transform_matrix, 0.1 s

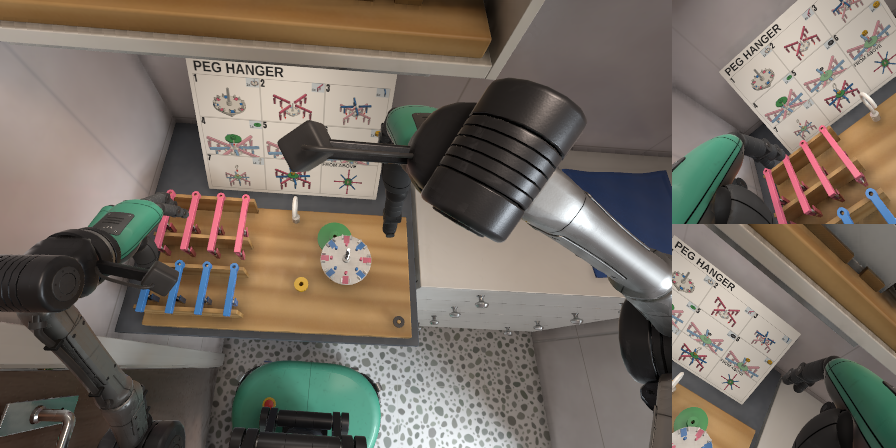R 422 -87 413, 0 0 -100, 100 0 0, 96, tips 15 -12 123, 24 105 124, 6 106 125, -10 40 66, -21 39 59. L 370 224 253, 0 0 -100, -100 0 0, 96, tips 15 12 123, 24 -105 124, 6 -106 125, -10 -40 66, -22 -39 60. Base. Camera 216 -18 747, 40 -2 -92, 7 -100 6
right matrix: 0.000 1.000 -0.001 0.422 1.000 0.000 -0.003 -0.087 -0.003 -0.001 -1.000 0.413; gripper: 0.096; thumb: 0.015 -0.012 0.123; index: 0.024 0.105 0.124; middle: 0.006 0.106 0.125; ring: -0.010 0.040 0.066; little: -0.021 0.039 0.059
left matrix: 0.000 -1.000 -0.001 0.370 -1.000 0.000 -0.003 0.224 0.003 0.001 -1.000 0.253; gripper: 0.096; thumb: 0.015 0.012 0.123; index: 0.024 -0.105 0.124; middle: 0.006 -0.106 0.125; ring: -0.010 -0.040 0.066; little: -0.022 -0.039 0.060
base: 0.000 0.000 0.000

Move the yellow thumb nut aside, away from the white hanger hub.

right matrix: 0.000 1.000 0.000 0.422 1.000 0.000 0.000 -0.089 0.000 0.000 -1.000 0.413; middle: 0.005 0.106 0.125; little: -0.021 0.039 0.060
left matrix: 0.000 -1.000 0.000 0.369 -1.000 0.000 0.000 0.222 0.000 0.000 -1.000 0.253; middle: 0.005 -0.106 0.125; little: -0.021 -0.039 0.060
base: -0.010 -0.036 -0.019
